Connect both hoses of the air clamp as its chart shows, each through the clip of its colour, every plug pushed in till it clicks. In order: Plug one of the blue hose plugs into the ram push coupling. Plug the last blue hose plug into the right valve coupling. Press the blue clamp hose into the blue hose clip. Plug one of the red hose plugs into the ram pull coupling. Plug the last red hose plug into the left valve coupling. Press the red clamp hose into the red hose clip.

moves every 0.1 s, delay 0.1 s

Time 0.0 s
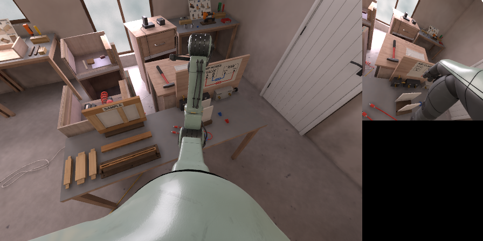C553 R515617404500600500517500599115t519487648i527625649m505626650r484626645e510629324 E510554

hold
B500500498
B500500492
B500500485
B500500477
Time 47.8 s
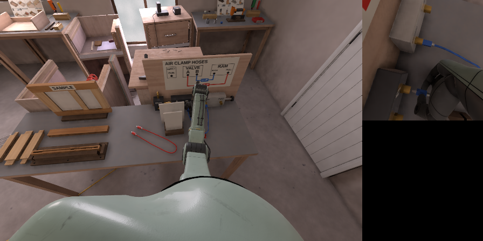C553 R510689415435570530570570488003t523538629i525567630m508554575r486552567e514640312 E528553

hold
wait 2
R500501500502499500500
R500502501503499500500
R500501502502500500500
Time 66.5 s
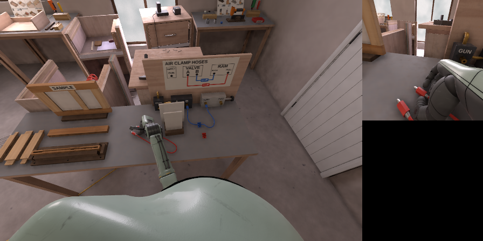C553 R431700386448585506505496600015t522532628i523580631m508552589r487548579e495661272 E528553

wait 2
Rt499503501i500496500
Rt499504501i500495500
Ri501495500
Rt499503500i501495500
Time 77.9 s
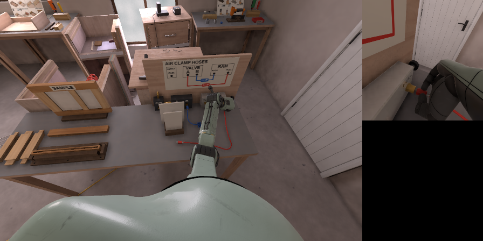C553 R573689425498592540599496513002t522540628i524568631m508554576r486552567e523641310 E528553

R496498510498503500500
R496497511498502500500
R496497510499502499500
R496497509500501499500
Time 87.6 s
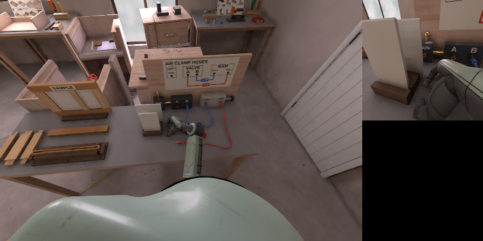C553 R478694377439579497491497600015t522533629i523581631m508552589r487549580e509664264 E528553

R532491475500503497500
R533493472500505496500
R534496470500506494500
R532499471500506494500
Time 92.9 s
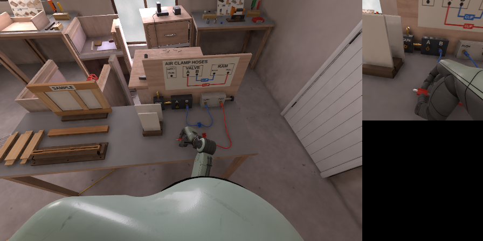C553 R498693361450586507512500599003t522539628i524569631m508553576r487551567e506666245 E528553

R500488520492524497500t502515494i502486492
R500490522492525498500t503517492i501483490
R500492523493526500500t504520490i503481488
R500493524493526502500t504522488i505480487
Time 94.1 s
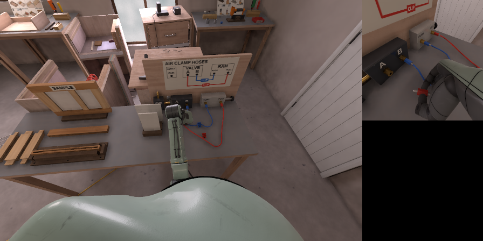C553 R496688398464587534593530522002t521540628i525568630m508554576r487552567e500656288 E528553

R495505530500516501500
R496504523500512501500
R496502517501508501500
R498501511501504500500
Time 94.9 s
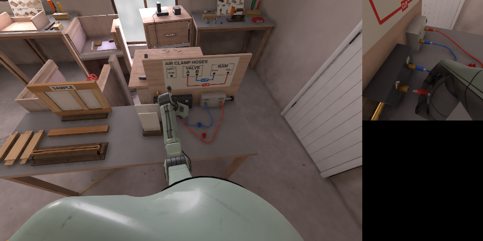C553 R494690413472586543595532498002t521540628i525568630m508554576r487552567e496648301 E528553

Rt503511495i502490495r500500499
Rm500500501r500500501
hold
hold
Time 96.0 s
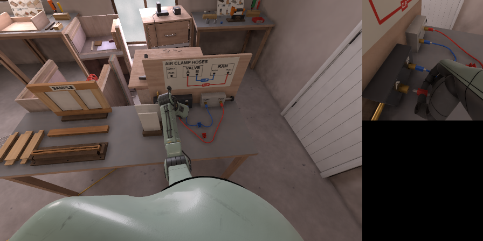C553 R494690413472586543595532498004t522539628i525568631m508555575r486553567e496648301 E528553

hold
hold
hold
hold
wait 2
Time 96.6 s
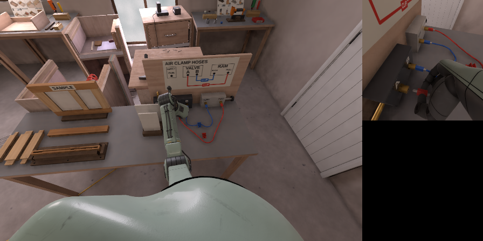C553 R494690413472586543595532498004t523539628i525568631m508555575r486553567e496648301 E528553

hold
hold
hold
hold
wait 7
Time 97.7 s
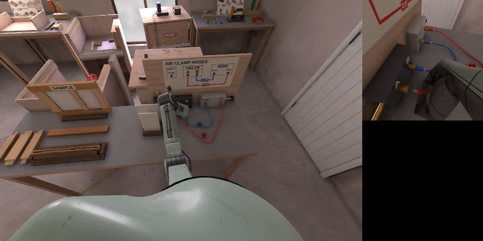C553 R494690413472586543595532498003t523539628i525568631m508555575r486553567e496648301 E528553

hold
hold
hold
hold
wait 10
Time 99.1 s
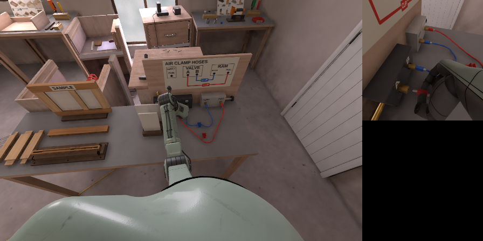C553 R494690413472586543595532498003t523539628i525568631m508555575r486553567e496648301 E528553

hold
hold
hold
hold
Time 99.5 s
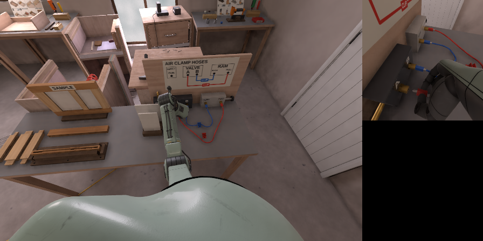C553 R494690413472586543595532498003t523539628i525568631m508555575r486552567e496648301 E528553

hold
hold
hold
hold
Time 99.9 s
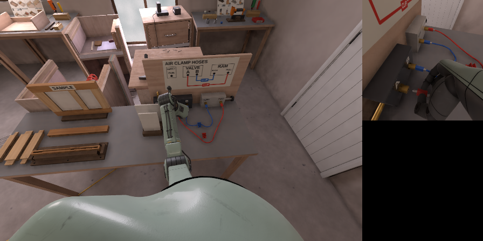C553 R494690413472586543595532498003t523539628i525568631m508555575r486553567e496648301 E528553

hold
hold
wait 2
R499499501499500500500
R499498503497500500500
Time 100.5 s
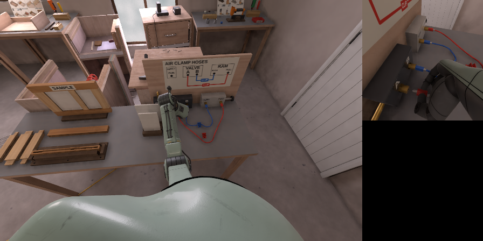C553 R494690413472586542595532498003t523540628i525568631m508555575r486553567e495648302 E528553

R499498504496500500500
R499498504497501499500
R499498503
R499499501499500500500
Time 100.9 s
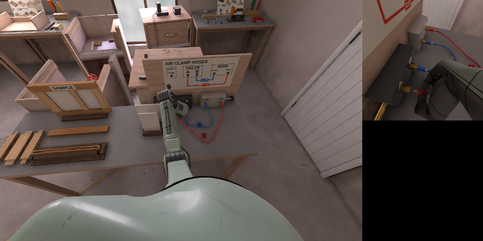C553 R494690414473588539595531496003t523540628i525568631m508555575r486553567e495645305 E528553

hold
hold
hold
hold
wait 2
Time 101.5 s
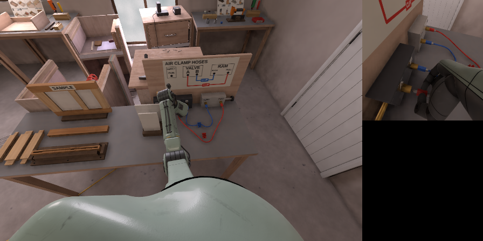C553 R494689414473588538595531496003t523540628i525568631m508555575r486553567e495645306 E528553

hold
hold
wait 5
Rt501510496i502489493r500499501
hold
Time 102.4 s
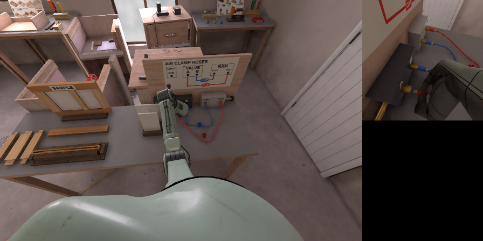C553 R494690414473588538595531496002t523540628i525568631m508555575r486552567e495645306 E528553

hold
hold
hold
hold
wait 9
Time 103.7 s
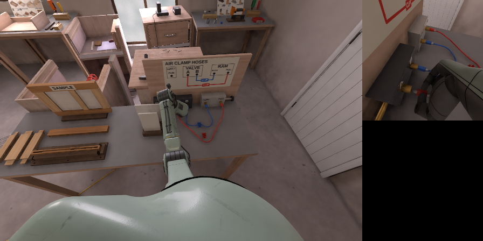C553 R494689414473588538595531496002t523540628i524568631m508555575r486552568e495645306 E528553

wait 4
Rt501509497i503488492
hold
hold
hold
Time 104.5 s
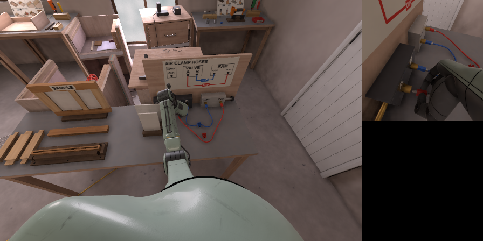C553 R494689414473588538595531496002t523540628i526568631m508555575r486552568e495645306 E528553

hold
hold
hold
hold
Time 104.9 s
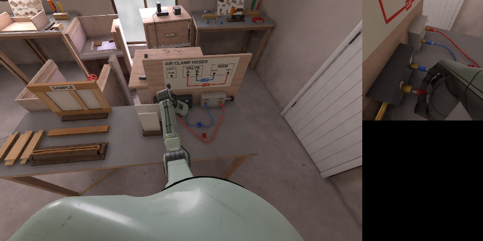C553 R494689414473588538595531496003t523540628i527568631m508555575r486552568e495645306 E528553

hold
hold
hold
hold
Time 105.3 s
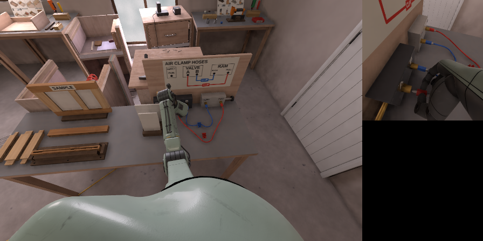C553 R494689414473588538595531496003t523540628i527568631m508555575r486552568e495645306 E528553

hold
hold
hold
hold
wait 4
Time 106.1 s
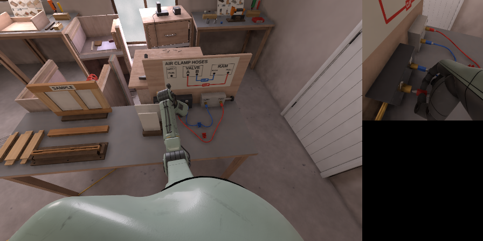C553 R494689414473588538595531496003t523540628i527568631m508555575r486552568e495645306 E528553

hold
hold
R501500500498501500500
R502500501495502501500
R502500503
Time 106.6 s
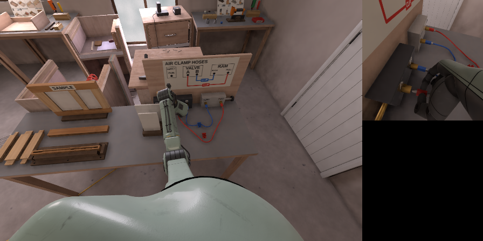C553 R494690414473589536595531494003t523540628i527568631m508555575r486552568e495644306 E528553

R501500505
R500500505
R499499505
R499500505t503512495i501486490m500499501
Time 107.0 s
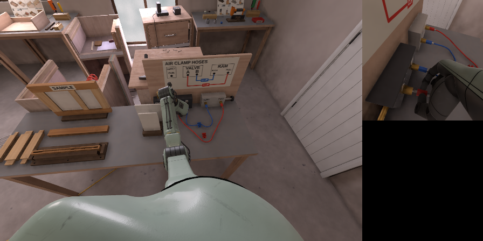C553 R494690416472590534594532493003t522540628i527568631m508555575r486552568e495642310 E528553

R499500505t504514494i502484489
Rt504517493i502481487
Rt505519492i504480486
Rt505522490i505478484
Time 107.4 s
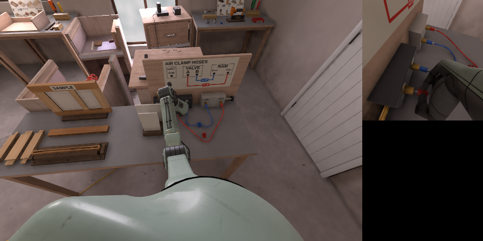C553 R494690416472590535594532493002t522540628i524568631m508554576r486552568e494641310 E528553

Rt505523489i505477483
hold
R500500502i505477483
R500500501
R500500499
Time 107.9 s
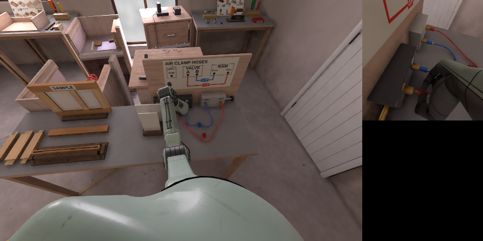C553 R494690416472590535594532493002t522540628i525568631m508554576r486552568e495642310 E528553

R499499497
R499498496t504522489
R499498497t502517492i504481487m500501499r500501499
R500499498t501513494i503484489m500501498r500501498
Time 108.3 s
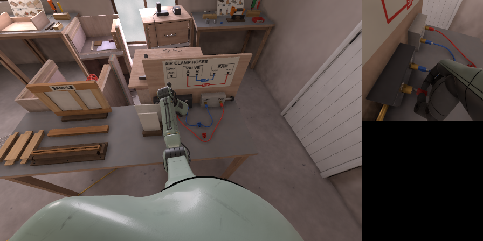C553 R494689414472590535594532493002t524540629i525568631m508554576r486552567e494643308 E528553

Rt501509496i502488492
hold
Rm500500501r500500501
hold
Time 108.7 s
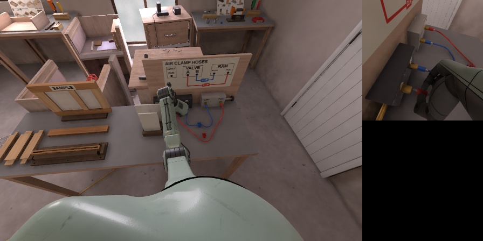C553 R494689414472590535595532493003t524540629i524568631m508555574r486552566e494643308 E528553

hold
hold
hold
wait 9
Rt500509497r500499500
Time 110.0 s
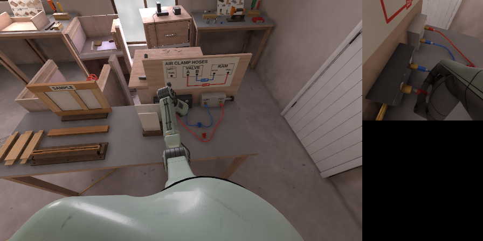C553 R494689414472590535595532493003t524540629i524568631m508555575r486553567e494643308 E528553

hold
hold
hold
hold
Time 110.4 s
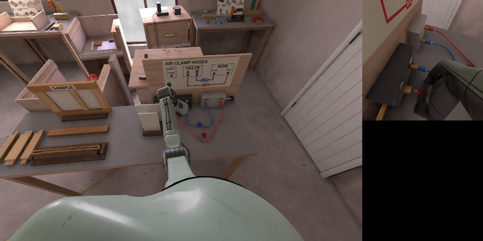C553 R494689414472590535595532493003t524540629i524568631m508555575r486552567e494643308 E528553

hold
hold
hold
hold
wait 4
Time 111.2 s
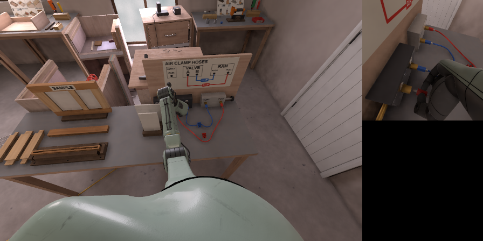C553 R494689414472590535595532493003t524540629i524568631m508555575r486552567e494643308 E528553

hold
hold
Rt499509496
hold
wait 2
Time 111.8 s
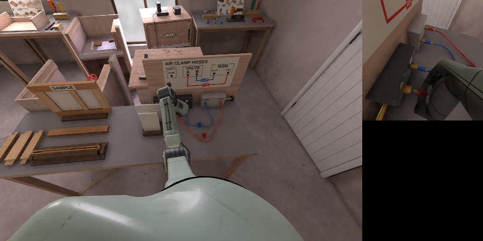C553 R494689414472590535595532493003t523540629i524568631m508555575r486552567e494643308 E528553

hold
hold
hold
hold
hold
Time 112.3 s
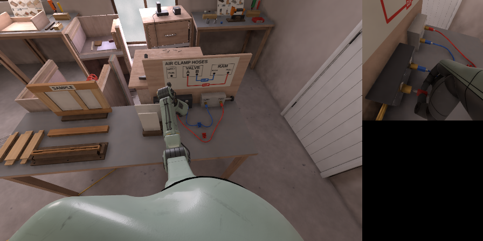C553 R494689414472590535595532493003t523539628i524568631m508555575r486552567e494643308 E528553

hold
hold
hold
hold
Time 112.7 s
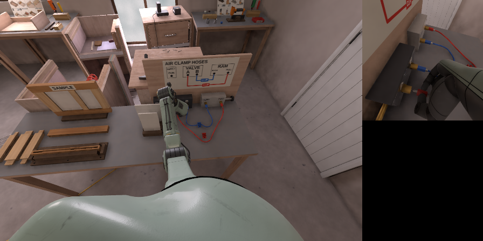C553 R494689414472590535595532493003t523539629i524568631m508555575r486552567e494643308 E528553

hold
hold
hold
hold
